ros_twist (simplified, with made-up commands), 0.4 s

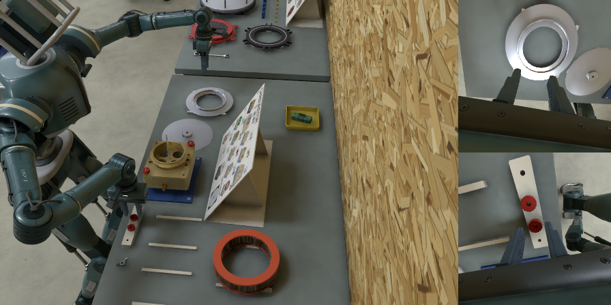R 336 -228 876, 0 0 -100, -100 -2 0, 33. L 456 472 973, 0 -18 -98, 2 -98 18, 43. Base. Camera 769 -1126 2019, -10 72 -68, 99 12 -1

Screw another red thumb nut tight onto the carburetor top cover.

right_twist: {linear: {x: -0.001, y: 0.000, z: -0.012}, angular: {x: 0.00, y: 0.00, z: 0.00}}
right_gripper: {position: 0.033}
left_twist: {linear: {x: 0.000, y: 0.000, z: 0.000}, angular: {x: 0.00, y: 0.00, z: 0.00}}
left_gripper: {position: 0.043}
cmd_vel: {linear: {x: 0.000, y: 0.000}, angular: {z: 0.000}}
